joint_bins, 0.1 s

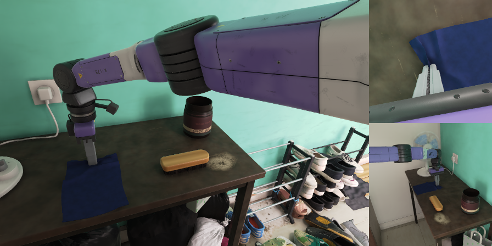R joints 40 82 -108 38 -81 72 -46, 947 -266 13, 1 -1 -100, -70 72 -1, 3. Torso joints 366. Camera 496 119 443, 33 -81 -48, -92 -40 4

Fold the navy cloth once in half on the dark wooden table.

132 131 126 138 126 126 135 12 128
